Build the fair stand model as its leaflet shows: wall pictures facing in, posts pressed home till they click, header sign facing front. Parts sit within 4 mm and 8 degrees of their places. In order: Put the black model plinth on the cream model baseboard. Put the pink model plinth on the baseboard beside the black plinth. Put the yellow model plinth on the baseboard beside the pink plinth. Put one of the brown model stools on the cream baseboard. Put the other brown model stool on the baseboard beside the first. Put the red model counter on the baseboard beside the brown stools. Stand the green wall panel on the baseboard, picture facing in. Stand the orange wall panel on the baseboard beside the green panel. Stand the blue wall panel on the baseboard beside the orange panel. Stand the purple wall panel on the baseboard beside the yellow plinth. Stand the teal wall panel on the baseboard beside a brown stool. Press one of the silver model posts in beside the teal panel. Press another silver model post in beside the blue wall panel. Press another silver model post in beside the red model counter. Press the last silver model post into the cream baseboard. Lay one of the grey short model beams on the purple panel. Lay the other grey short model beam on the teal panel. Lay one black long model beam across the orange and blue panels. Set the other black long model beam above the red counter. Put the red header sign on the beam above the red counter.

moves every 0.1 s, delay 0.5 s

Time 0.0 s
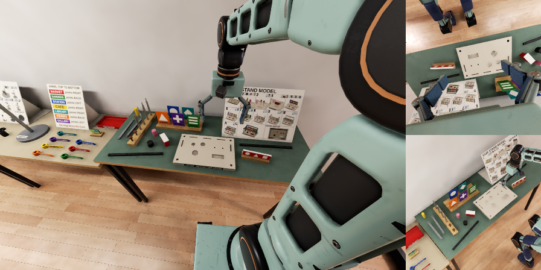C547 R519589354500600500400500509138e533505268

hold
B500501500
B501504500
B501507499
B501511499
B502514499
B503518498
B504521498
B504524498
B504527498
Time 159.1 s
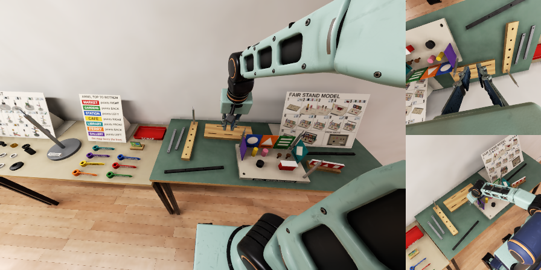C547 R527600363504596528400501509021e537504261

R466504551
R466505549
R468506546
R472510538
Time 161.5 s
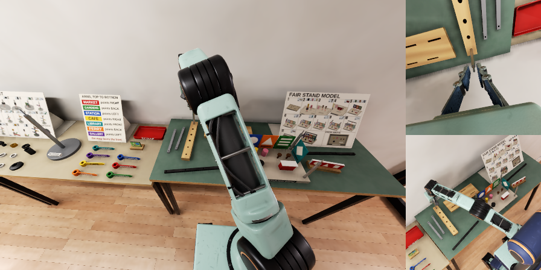C547 R488616422503596529400500509021e502535316

hold
R500499500
R500492500
R500485500
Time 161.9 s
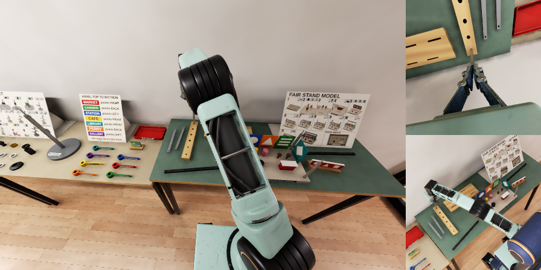C547 R488616422503596529400500509004e502535316

R500481499
R499482500
R499487500
hold
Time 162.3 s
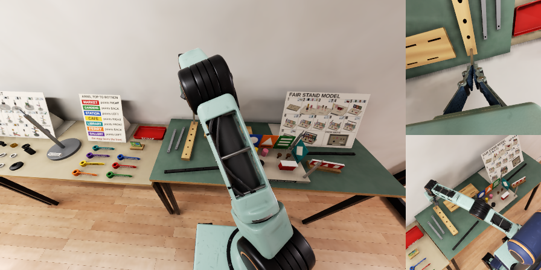C547 R488616422503596529400500509004e502535316

hold
hold
R502493498
R506485494
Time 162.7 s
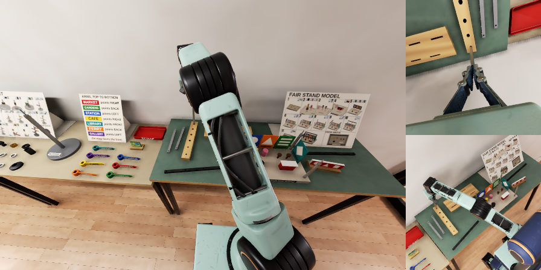C547 R487608422503596529400500509004e502534315

R515481484
R523483473
R531485462
R536487455
R538491451
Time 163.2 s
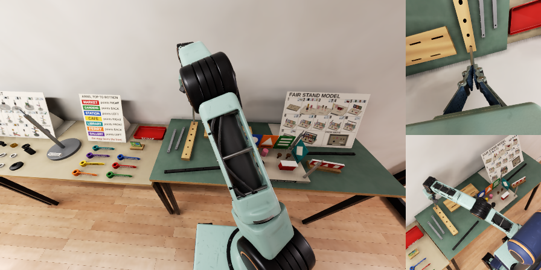C547 R488607422503596529400500509004e503533315

R536494450
R536497449
R535499448
R536501447
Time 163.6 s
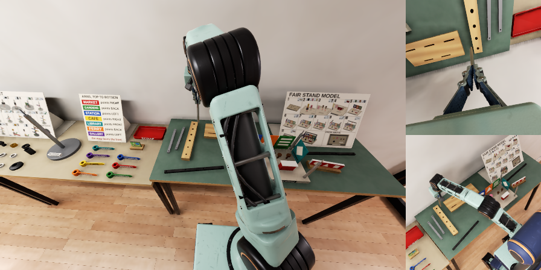C547 R497600411502595530400500509004e508522304

R537501446
R536501446
R534503446
R534506445e540503451
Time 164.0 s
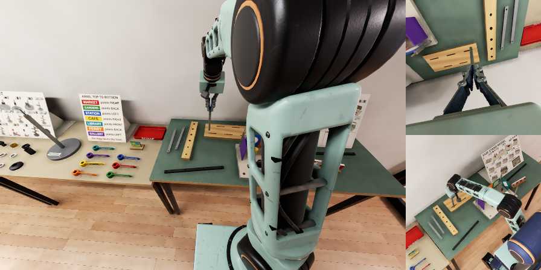C547 R512597389502595530400500509004e520509283

R534508447498500499500e538508452
R534511450
R533513455
R527516464
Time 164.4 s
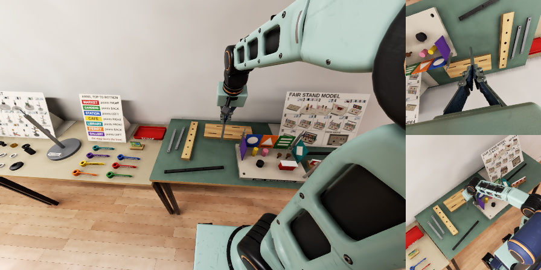C547 R527598366502595530400499509004e536504261

R519518474
R510518486
R504516495
R501510499
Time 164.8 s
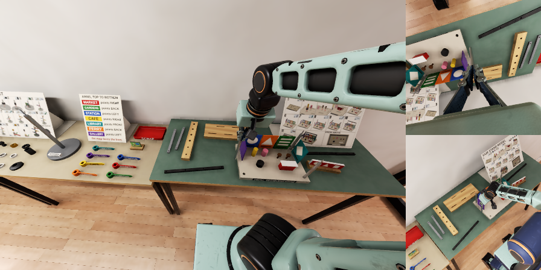C547 R541602342502595530400500508004e552507239

hold
hold
hold
hold
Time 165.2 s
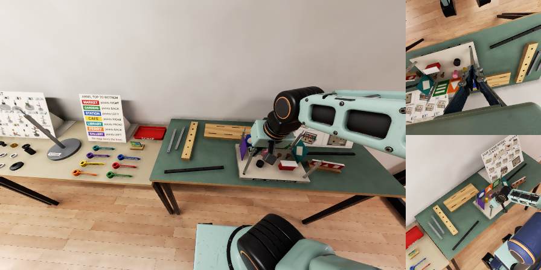C547 R550609330502596529400500509004e557511228

hold
R500500503
R500501505
R500502503
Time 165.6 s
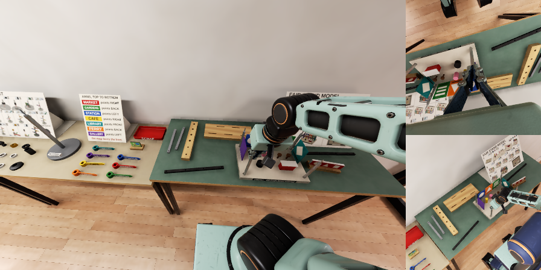C547 R550612330503596529400500509004e556511229

R500502500
R500503499
R500504499
R500504500
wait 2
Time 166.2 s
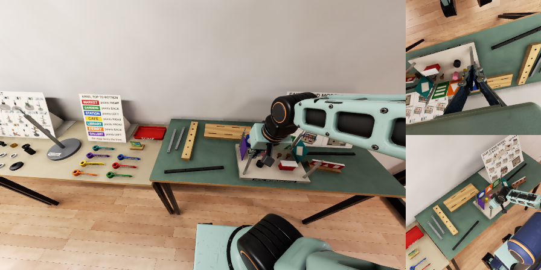C547 R550612331503596528400500509004e555510231

hold
R499503499
R499507500
R500509500
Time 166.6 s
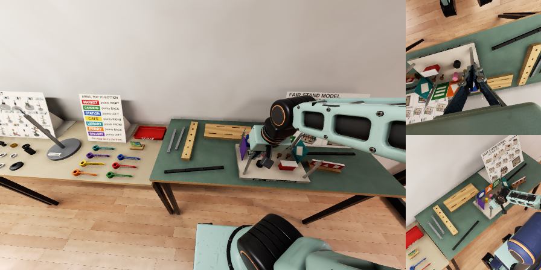C547 R550614331503596529400500509004e555510231

R501509501
hold
hold
R499502500
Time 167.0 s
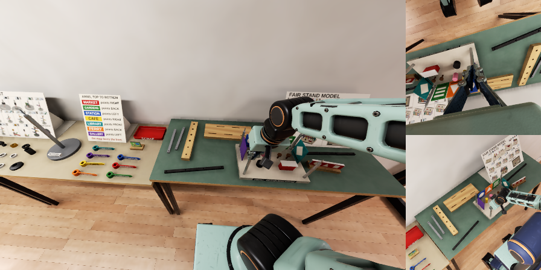C547 R550615331503596529400501509004e555510232

R499499500
hold
R499498501
hold
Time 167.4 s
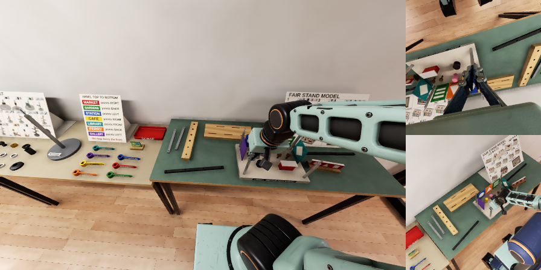C547 R550616331503596529400500509004e554509233

hold
R499499501
R499499501500500500514
hold
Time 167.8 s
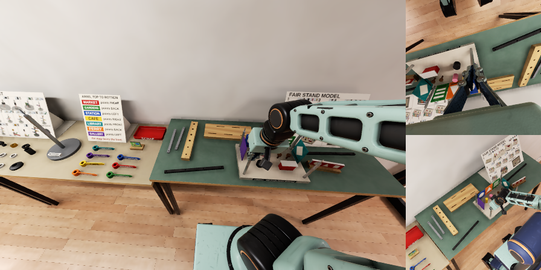C547 R550616331503596529400501509004e554509233

hold
R500500500
hold
hold
R499492500e507504494
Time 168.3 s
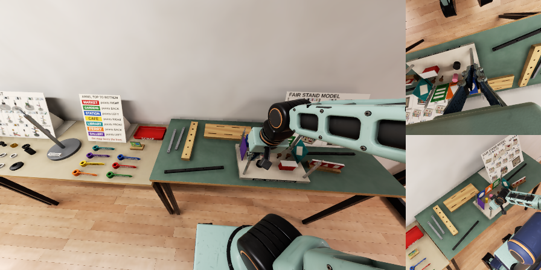C547 R550616331503596528400501509010e554509233

R499482500e509505489
R497475501
R496476502
R496485502e496500496
R499495501e490498499
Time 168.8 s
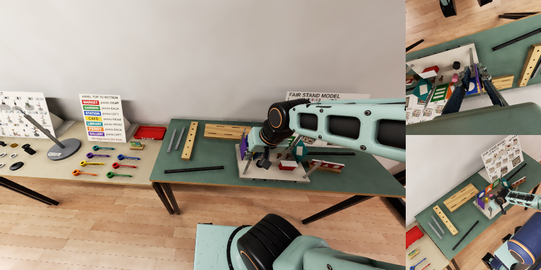C547 R550616331503596528400501509020e554509233

Re487497500
R494498504500500501510e485495505
R482495512e484492515
R469495521498501500500e484490528
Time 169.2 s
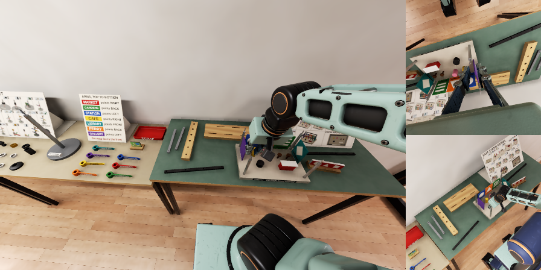C547 R548606332503596529400501509020e557511229

R457500526497501500500e482489541
R451506529496501500500
R450511530496501501500
R449515532495501501500
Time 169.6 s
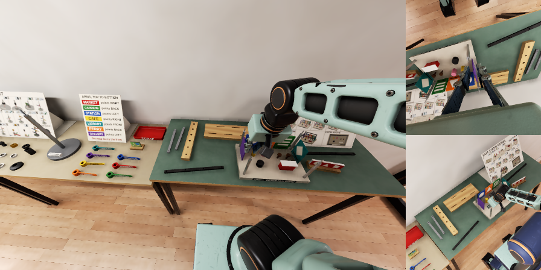C547 R546605333502596528400500509022e551510230

R450517533495501501500
R450520535495502502500
R453523535496502502500
R456525537496502501500
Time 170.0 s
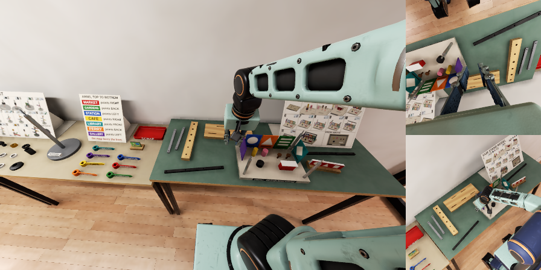C547 R528605345504597523401501511030e543505246

R457526538495501501500
R457527539495501502500
R458528538496501502500
R460528537497502502500
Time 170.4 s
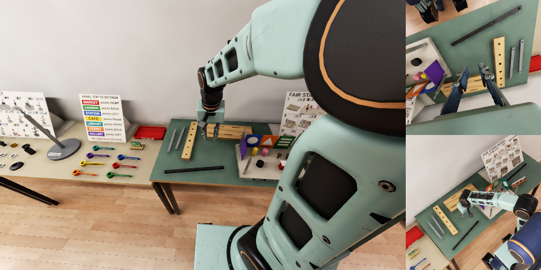C547 R506614360503599514401501513030e529505271

R461529538497502501500
R465529535498501501500
R471527528499500501500
R479523521499500501500
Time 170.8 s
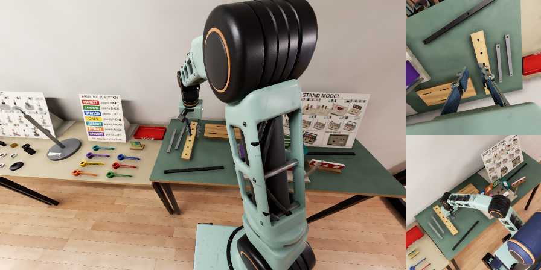C547 R487625377502600505401501516030e513515295

R487521512
R494515506
R498506502
hold
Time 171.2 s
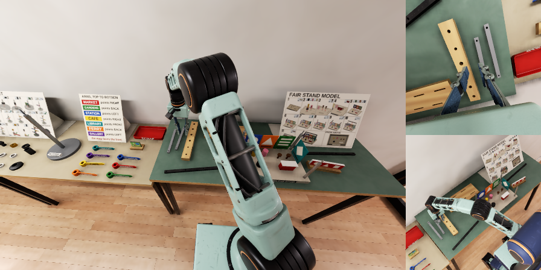C547 R471638392501600500402501518030e502533314

hold
hold
hold
hold
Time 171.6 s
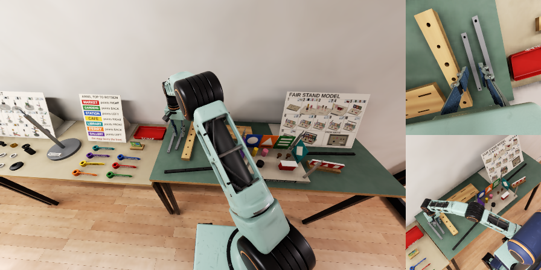C547 R466646396501600499402501517030e498543321

hold
R502506501
R502512501
R502514501
R501510500
R501506500
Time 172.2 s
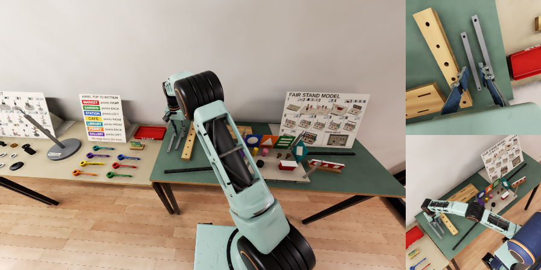C547 R466646396500600499402501517030e498543321

R500502500
hold
R500500500500500500470
hold
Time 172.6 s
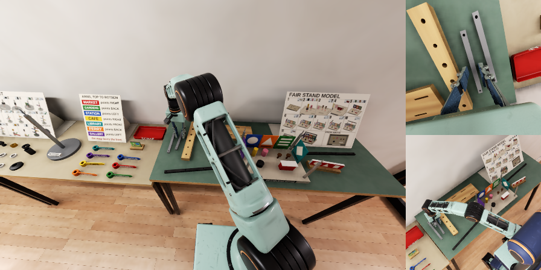C547 R467650397500600499402501517030e498544322

R500500500
hold
hold
hold
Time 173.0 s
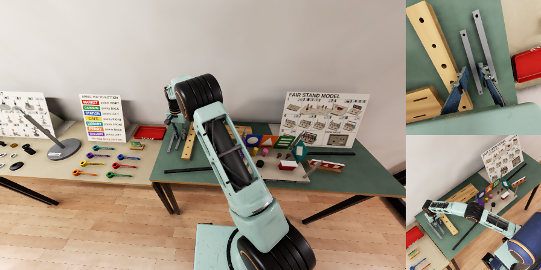C547 R467651397500600499402501517030e497545323

R500499500
R500494500
R500490500
R501493500
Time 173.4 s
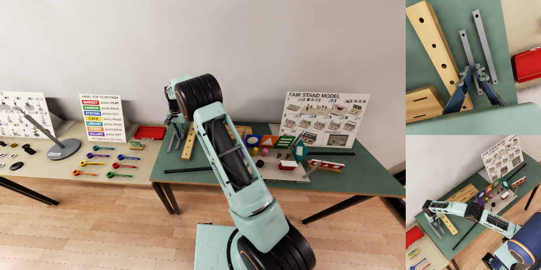C547 R467651397500600499402501517013e497545323

R501498500
hold
hold
R501492499
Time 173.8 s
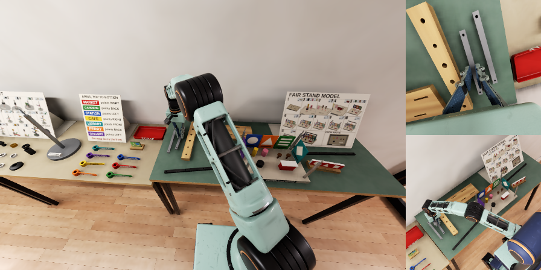C547 R467649397500600499402500517013e498545322

R505484497
R515476493
R525475488500499500500
R537473483e519468479
R545473478499499500500e522466475
